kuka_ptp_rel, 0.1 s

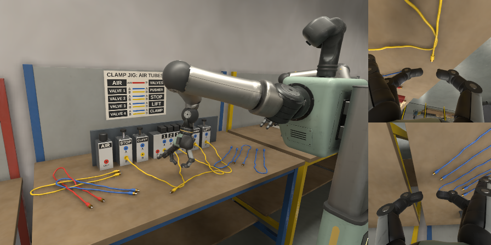R joints 137 62 -137 118 -74 12 50, 477 -372 180, 8 0 -100, 0 100 0, 24, tips 0 -22 129, 23 100 132, 0 20 130, -23 99 132. L joints 120 62 -132 122 -84 -2 167, 409 410 106, -6 26 -96, -93 -36 -4, 24, tips 0 22 129, 23 -103 129, 0 -20 131, -23 -102 130. Torso joints 762. Base. Camera -321 886 527, 80 -55 -25, -55 -83 4

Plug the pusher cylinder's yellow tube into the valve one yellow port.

R: PTP_REL {A1 -0.72, A2 -0.35, A3 -0.22, A4 -1.34, A5 0.53, A6 0.18, A7 -0.93}
R: GRIP(24.5)
L: PTP_REL {A1 -0.54, A2 -1.19, A3 0.17, A4 -0.83, A5 0.29, A6 0.45, A7 0.20}
L: GRIP(24.3)
SET_base({forward -9.3, left 6.6, turn_left 0.09})
